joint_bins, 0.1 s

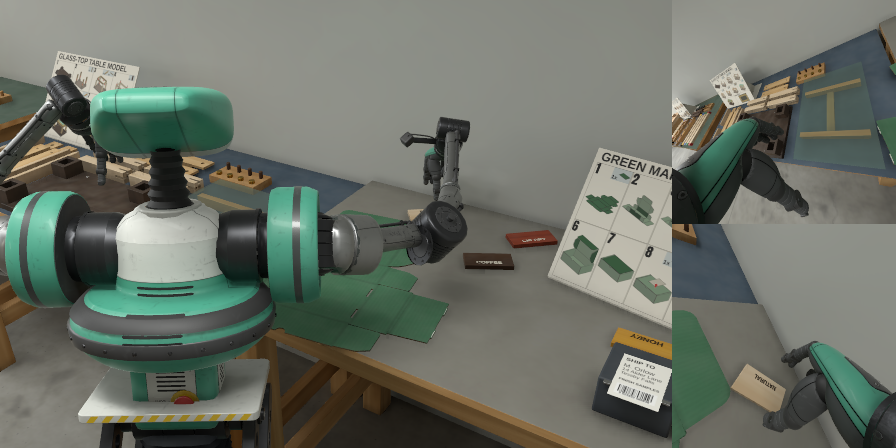R joints 71 57 -29 63 67 -72 -13, 648 -513 889, 1 0 -100, 100 7 1, 81, tips 15 0 124, 23 97 127, 6 96 125, -10 40 66, -21 39 60. L joints 82 57 -27 131 73 -114 53, 439 217 1051, 0 0 -100, -100 0 0, 96, tips 15 12 123, 21 -106 124, 4 -106 125, -13 -107 122, -28 -104 102. Torso joints 155. Base. Camera -888 -276 1629, 88 1 -48, 0 -100 -2

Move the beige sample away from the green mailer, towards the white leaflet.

128 128 128 128 128 128 128 213 128 123 128 128 129 127 128 129 128 128 128 128 129 128 129 128 128 128 128 128 128 128 255 128 128 128 128 128 128 128 128 128 128 128 128 128 128 128 128 128 128 128
